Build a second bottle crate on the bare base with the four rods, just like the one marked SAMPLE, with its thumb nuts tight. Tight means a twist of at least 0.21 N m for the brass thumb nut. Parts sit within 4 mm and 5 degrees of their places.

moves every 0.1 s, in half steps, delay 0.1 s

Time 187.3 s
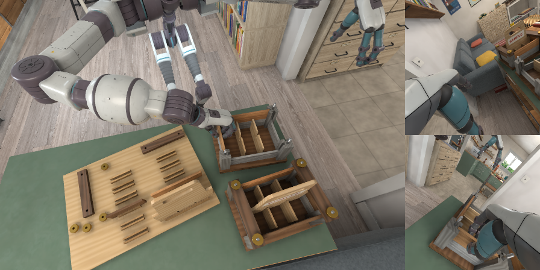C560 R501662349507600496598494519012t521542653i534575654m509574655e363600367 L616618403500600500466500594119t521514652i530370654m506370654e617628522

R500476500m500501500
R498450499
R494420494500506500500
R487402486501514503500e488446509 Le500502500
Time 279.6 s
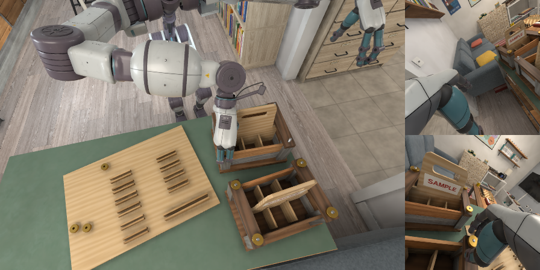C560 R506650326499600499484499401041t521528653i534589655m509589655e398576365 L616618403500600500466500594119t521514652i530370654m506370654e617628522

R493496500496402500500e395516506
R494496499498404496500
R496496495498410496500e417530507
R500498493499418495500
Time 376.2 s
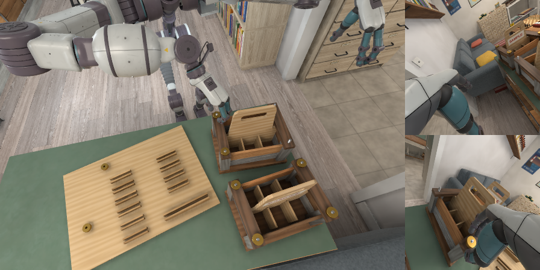C560 R498649365500600496570497429041t521527653i534588655m509589654e369574370 L615618403500600500466500594119t521514652i530370654m506370654e618628522

R504498493500428496500e454510512
R503500495502434497500e472502509
R502500497502438497500
R501500498503440499500e492548491
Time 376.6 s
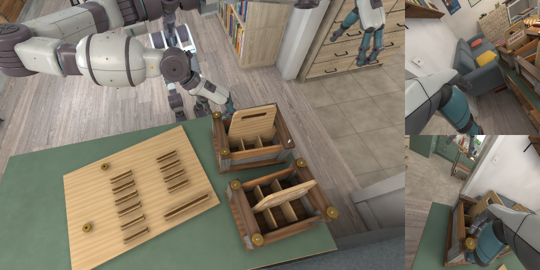C560 R499649364503600497596496474041t521527653i534588655m509589654e359576372 L616618403500600500466500594119t521514652i530370654m506370654e618628522

R499502502503440499500
R498502503503438499500
R500500504503434499500
R500500504504430498500e533560480
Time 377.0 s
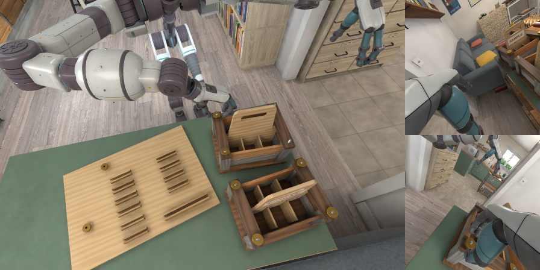C560 R499649365505600499598496520041t521527653i534588655m509589654e359587370 L616618403500600500466500594119t521514652i530370654m506370654e618628521

R499502502504422498500
R500502500501412498500e572548475
R503502499500402500500e596532475
R504500498499396502500e615518477
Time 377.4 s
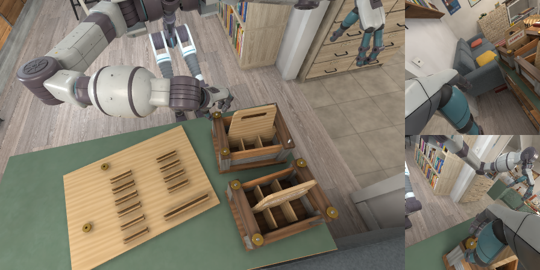C560 R498649365507600502568494573041t521527653i534588655m509589654e369599365 L616618403500600500466500594119t521514652i530370654m506370654e618629521

R504502498498394503500
R504502498497394505500e627498488
R502506497496414507500
R499508497493456508500
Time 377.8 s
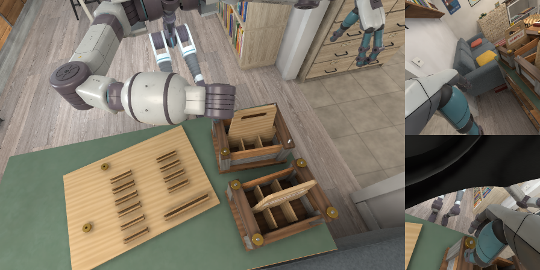C560 R499649365504600504498496600041t521527653i534588655m509589654e393603361 L616618403500600500466500594119t521514652i530370654m506370654e618628521

R496510500492488507500
R496506500494498503500
hold
hold
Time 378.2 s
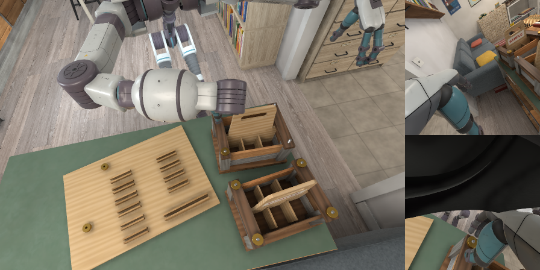C560 R498651364501600500486500599040t521528653i534588655m509589654e399602361 L616618403500600500466500594119t521514652i530370654m506370654e618628521

R501500498t501501500i500498500
R500498500t500504500i500495500m500496500
R500498500500502500500t500504500i500495500
Rt500504500i500495500m500496500
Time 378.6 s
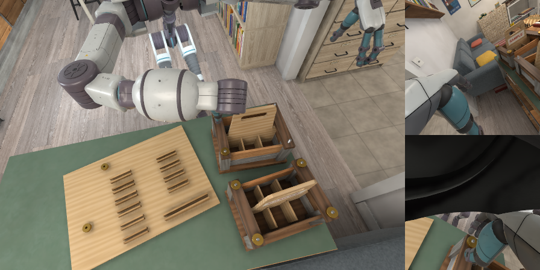C560 R498650364500600500487500599036t521530653i534585655m509587654e400602361 L616618403500600500466500594119t521514652i530370654m506370654e618628521

Rt500504500i500495500m500496500
Rt500504500i500495500m500496500
R500500500502502501500t500504500i500495500m500496500
R500500500502506501500t500504500i500494500m500496500
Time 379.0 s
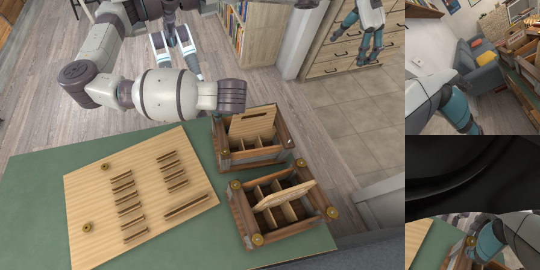C560 R498650364500600500487500599026t521534653i534579655m509582654e399602361 L616618403500600500466500594119t521514652i530370654m506370654e618628521

R500500500500528500500t500499500i500497500m500496500e477496500
R500498500500550500500i500500499m500496500
R497498501501562498500t500501500i499497499m499500500e433500503
R497500501501566498500t501514497i498491498m499495498
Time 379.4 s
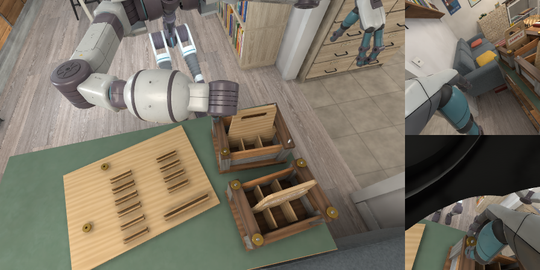C560 R498650364500600500513500599024t521534653i534578655m510578655e394601361 L616618403500600500466500594119t521514652i530370654m506370654e617628522

R500498500502568497500t503528492i498486496m499490495e423494509
R500498500502568497500t504535487i497482494m499483493
R501496503502566497500e427490513
R501496503502566497500i497482494m499483493
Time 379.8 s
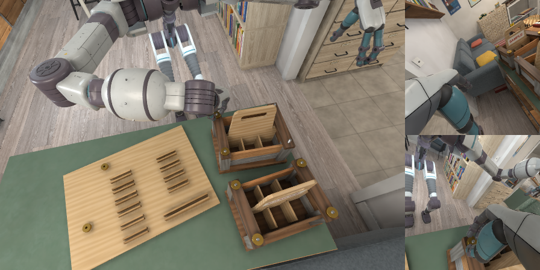C560 R498650365500600501560499580018t521538653i534575655m509579654e379600363 L616618403500600500466500594119t521514652i530370654m506370654e618628521

R501496503502566497500e432478518
R501496503500566496500
R501496503499566497500t504534487i497484494e444462521
R502496504501564498500
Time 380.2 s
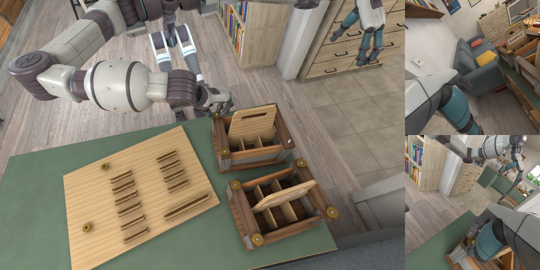C560 R498650365501600501591498542017t521538653i534573655m509578654e366595366 L616618403500600500466500594119t521514652i530370654m506370654e618628521

R502496504501560498500e468450519
R501496503499556497500
R501496503498554499500
R502496501498552499500e497452512
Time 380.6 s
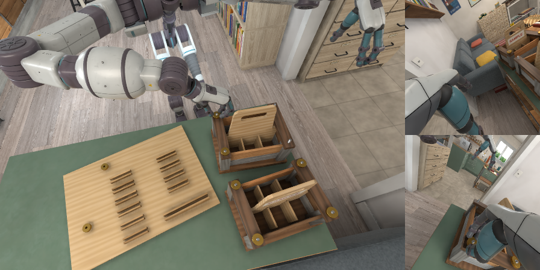C560 R498650365502600501600498498017t521538653i534573655m509578655e359585370 L616618403500600500466500594119t521514652i530370654m506370654e618628521

R503496499499552502500
R503496499497552501500
R502496497498556499500e517470503
R502494497498558499500
